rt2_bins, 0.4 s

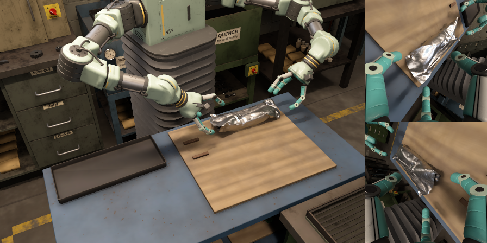R 451 -98 97, 13 69 -71, -13 -70 -71, 108, tips 0 -62 146, 53 31 146, -54 31 147. L 509 194 95, -13 -69 -71, -13 -70 70, 107, tips 0 62 147, 53 -31 147, -53 -31 147. Camera 1253 -711 921, -65 40 -64, 55 83 -4

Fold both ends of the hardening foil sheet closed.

0 133 150 126 136 126 128 61 128 128 128 128 128 128 128 128 128 122 107 127 119 129 128 57 128 129 128 129 127 128 127 127 128
